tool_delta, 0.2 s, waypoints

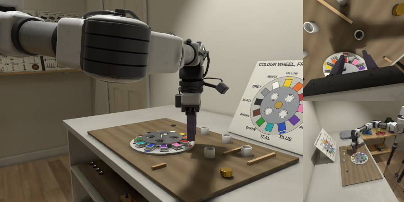R 110 205 696, 0 100 0, -23 0 -97, 54. Base. Camera 273, 0 15 99, 100 3 0

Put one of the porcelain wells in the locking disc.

R541525505500501500485 B500500500
